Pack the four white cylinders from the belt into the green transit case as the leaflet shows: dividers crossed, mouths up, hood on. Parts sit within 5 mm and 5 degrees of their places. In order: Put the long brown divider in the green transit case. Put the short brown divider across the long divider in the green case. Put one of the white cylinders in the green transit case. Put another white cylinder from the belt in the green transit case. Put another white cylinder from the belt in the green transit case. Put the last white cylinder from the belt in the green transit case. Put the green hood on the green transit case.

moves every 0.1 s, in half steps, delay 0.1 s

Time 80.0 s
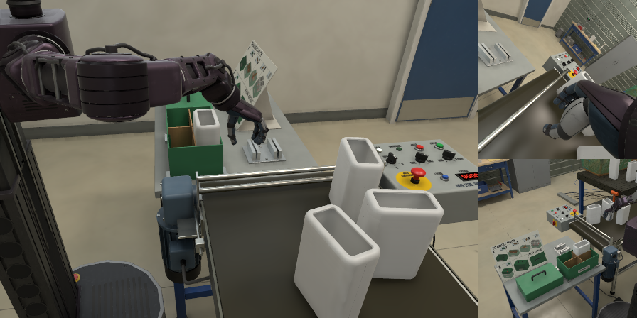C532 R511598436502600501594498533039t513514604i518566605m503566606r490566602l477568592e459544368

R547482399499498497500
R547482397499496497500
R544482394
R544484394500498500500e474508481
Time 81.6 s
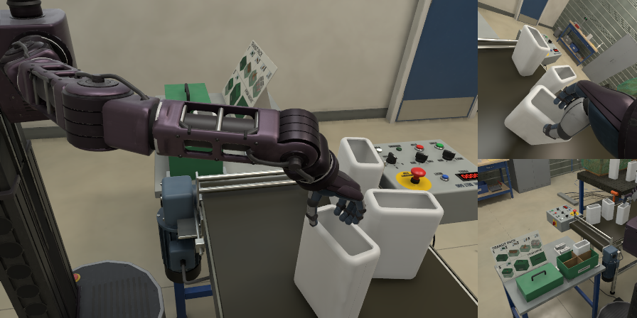C532 R543594366503600501592497538039t513514604i518566605m503566606r490566602l477568592e456551364

R499522497497502501500
R498546493497504501500t500505500i500495500m500494499r500495500l500496500
R499558496
R498558499m500495500r500495500l500496500
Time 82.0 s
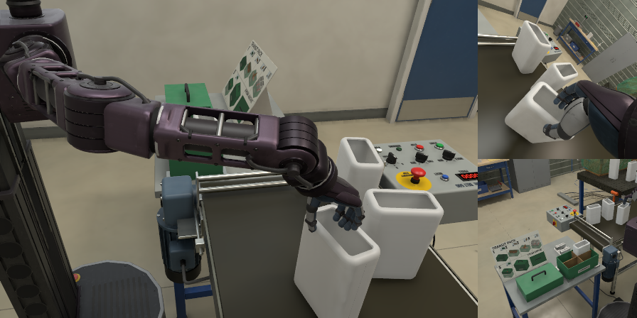C532 R543598365502600500593498537038t513514604i518565605m503565605r490565602l477567592e456553364

R499552502500500500500t500504500i500496500m500496500r500495500l500496500e508516509
R499546502t500502500i500499500m501500500l500495500e510514509
R499528502t501513497i500494499m501497499
Rt500504499i500499500m500499500l500498500
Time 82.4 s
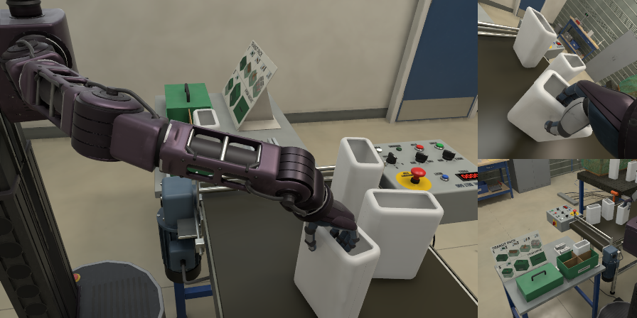C532 R543609364502600500593498537027t513519604i518559605m503559605r490559602l477562592e458556365

Rt501515496i500492499m500495499
Rt499498501i500501501m500500501r500496500l500496500
Rt500509498i500495499m500498499
Rt502518493i499490497m500495498r500495500l500495500
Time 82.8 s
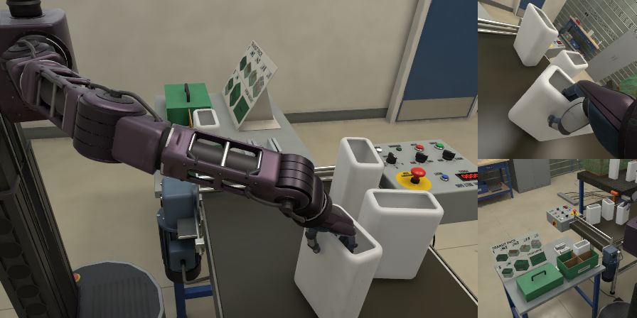C532 R543610364502600500593498537012t513530602i518554604m504556604r490557602l477559592e458557366

Rt503527487i499484494m500491497
Rt503521489m500493498
Rt502517491i500487495m500494499r500497500l500498499
Rt502517491i500486495r500496500l500497499
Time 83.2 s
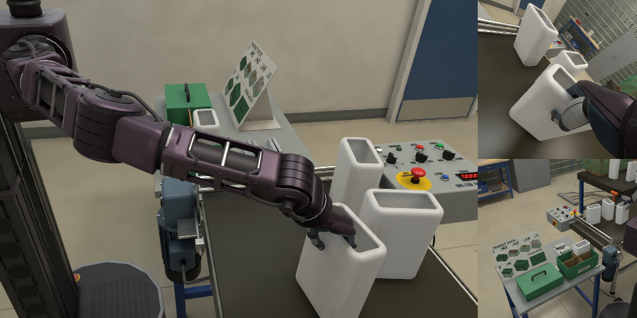C532 R543610364502600500593498537000t514539599i517550603m504551603r490553602l477555592e458557366

Rt502518491i500485495m500494499
Rt502519489i499484494m500494498r500497500l500499500
Rt502520489m500493498r500495498
Rt502522488i498484493
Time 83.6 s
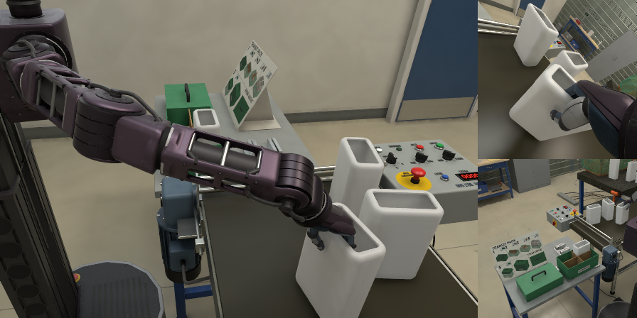C532 R543610364502600500593498537000t514538601i519549604m503549604r489550603l477552591e458557366

Rr501495498
R498482506t502523487i498483493m501493497r501496499
R498450512500502500500
R491428535500504500500
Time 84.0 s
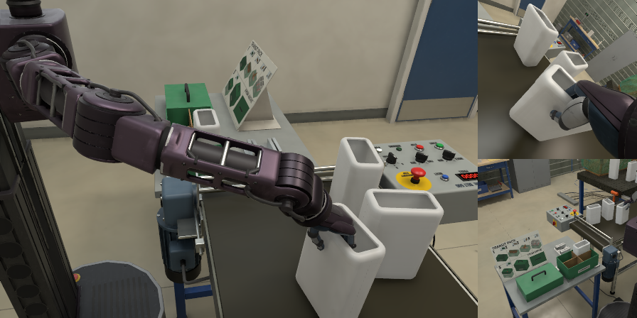C532 R543610364502600500593498537000t514538601i518549604m503549604r489549602l477552591e458556366

R477428566500506500500
R466442594500508500500
R464456608501510498500
R464466614501512498500
